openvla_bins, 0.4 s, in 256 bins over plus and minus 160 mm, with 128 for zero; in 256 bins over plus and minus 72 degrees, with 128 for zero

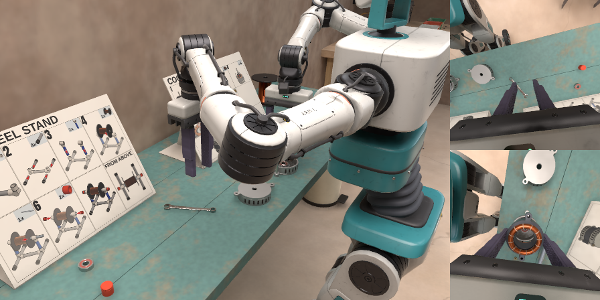R 181 -25 1212, 0 89 46, -88 -22 42, 92. L -59 35 902, 0 89 45, -61 36 -71, 44. Base. Camera 618, 0 -89 -45

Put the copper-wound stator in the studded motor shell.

128 135 132 128 128 128 163 128 128 128 128 128 128 87 128 128 128
